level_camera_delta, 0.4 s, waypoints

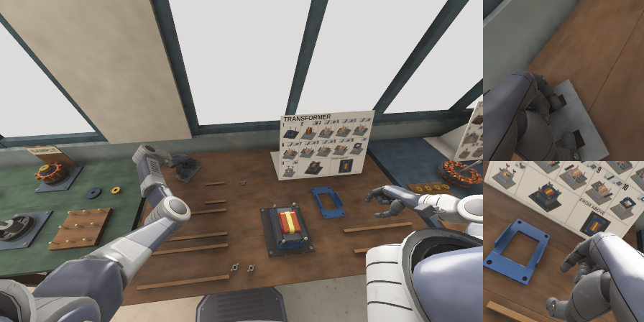R 467 538 247, -19 98 -1, -9 -1 100, 24, tips 15 20 124, 15 74 125, 6 44 74, -10 41 66, -21 39 59. L -261 656 484, 19 97 -12, -51 -1 -86, 20, tips 17 -23 107, 17 -71 107, 6 -45 63, -10 -43 56, -22 -42 51. Base. Camera 1455, 0 76 65, 100 0 0

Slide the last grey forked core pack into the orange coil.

R500500500t501500500i500500500m500500500r500500500l500500500 L502502462499552500485t500491497i502509497r500500500l501500500 B500500500
